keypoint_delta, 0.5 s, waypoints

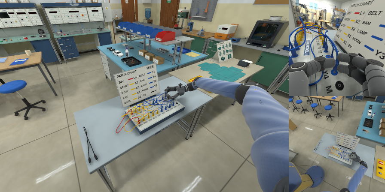R 192 666 855, -95 27 -14, -17 -10 98, 2, tips 0 -14 159, 15 10 160, -15 12 161. Base. Head -13 38. Camera 750, 0 62 78, 100 0 0

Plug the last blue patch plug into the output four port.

R500505501499497504500498495t500513492i500491495m500488493 B500500500
